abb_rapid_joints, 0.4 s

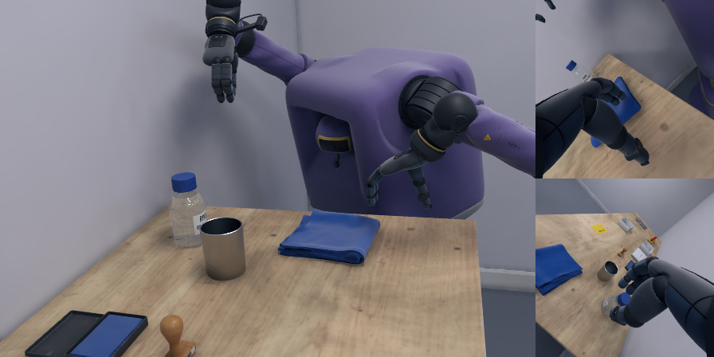R joints 130 -5 -83 57 -76 73 -165, 530 133 283, 0 0 -100, 61 80 0, 34, tips 17 16 105, 26 65 106, 7 65 106. L joints -31 63 68 135 109 -87 -26, 308 390 74, 0 -1 -100, -61 79 0, 83, tips 17 11 104, 26 -92 106, 7 -92 106. Torso joints 252. Camera 938 1148 478, -40 -85 -33, -89 45 -8
T_ROB_R: MoveAbsJ [130.0,-5.4,-83.3,56.6,-75.8,72.5,-165.1], vmax, fine, tool0;
T_ROB_R: g_MoveTo 33.9;
T_ROB_R: Set_thumb [16.9,15.5,105.3];
T_ROB_R: Set_index [26.3,65.0,106.4];
T_ROB_R: Set_middle [7.2,65.0,106.4];
T_ROB_L: MoveAbsJ [-30.8,62.8,67.6,134.8,108.9,-87.3,-25.7], vmax, fine, tool0;
T_ROB_L: g_MoveTo 82.6;
T_ROB_L: Set_thumb [16.9,11.1,104.1];
T_ROB_L: Set_index [26.3,-91.7,106.3];
T_ROB_L: Set_middle [7.2,-91.7,106.3];
Set_torso [251.8];

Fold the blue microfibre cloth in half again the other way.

T_ROB_R: g_MoveTo 33.8;
T_ROB_R: Set_thumb [17.1,14.8,105.5];
T_ROB_R: Set_index [26.3,65.4,106.4];
T_ROB_R: Set_middle [7.2,65.2,106.4];
T_ROB_L: MoveAbsJ [-32.4,59.9,62.3,135.7,104.5,-84.3,-29.2], vmax, fine, tool0;
T_ROB_L: Set_thumb [16.7,11.2,104.0];
T_ROB_L: Set_index [26.3,-91.7,106.2];
T_ROB_L: Set_middle [7.2,-92.2,106.3];
